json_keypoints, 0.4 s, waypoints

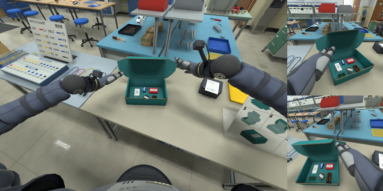R 538 -119 240, 10 66 -75, 97 -24 -8, 29, tips 56 104 74, 27 143 97, 4 154 102, -18 145 98, -40 123 85. L 507 133 168, 3 -61 -79, -100 3 -7, 30, tips 56 -104 74, 27 -143 97, 4 -153 102, -18 -145 97, -40 -122 85. Base. Head 2 50. Camera 126 3 584, 64 3 -77, 4 -100 0
{"right": {"points": [526.1, -198.5, 329.9, 514.4, -113.5, 242.4, 562.0, -125.4, 238.3], "thumb": [55.9, 104.0, 74.1], "index": [26.6, 142.9, 96.9], "middle": [4.3, 153.6, 102.1], "ring": [-18.1, 145.0, 97.5], "little": [-40.1, 122.6, 85.3]}, "left": {"points": [503.3, 206.7, 263.1, 482.7, 134.3, 166.5, 532.1, 132.6, 169.9], "thumb": [55.9, -103.6, 74.3], "index": [27.0, -143.0, 96.9], "middle": [4.4, -153.3, 102.2], "ring": [-17.7, -145.2, 97.5], "little": [-39.7, -122.4, 85.4]}, "base": [0.0, 0.0, 0.000], "head": [0.043, 0.881]}

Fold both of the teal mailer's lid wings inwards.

{"right": {"points": [600.8, -243.8, 295.4, 597.8, -132.2, 245.2, 638.2, -150.8, 225.1], "thumb": [55.5, 103.9, 74.4], "index": [26.3, 142.7, 97.1], "middle": [4.4, 153.0, 102.3], "ring": [-18.0, 144.3, 97.7]}, "left": {"points": [517.5, 241.6, 270.8, 501.5, 140.9, 202.9, 547.8, 153.8, 190.9], "thumb": [56.0, -103.6, 74.4], "middle": [4.5, -152.7, 102.7], "ring": [-18.1, -144.8, 97.9], "little": [-40.0, -121.8, 85.9]}}
